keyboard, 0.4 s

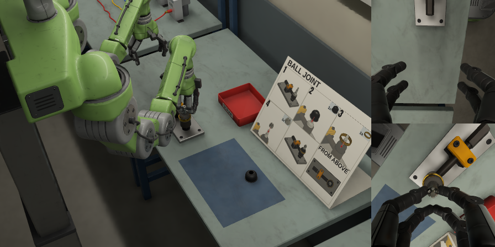R -82 1149 1349, 1 100 -1, 33 0 95, 11, tips 19 -13 146, 18 14 146, -18 5 145, -18 -5 145. L -226 1080 1590, 0 100 -1, -90 0 -43, 90, tips 18 53 146, 18 -53 146, -18 -53 146, -18 53 146. Base. Camera 1260, -5 67 74, 100 8 0

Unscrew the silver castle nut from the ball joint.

R> d1 w5 q17 x11
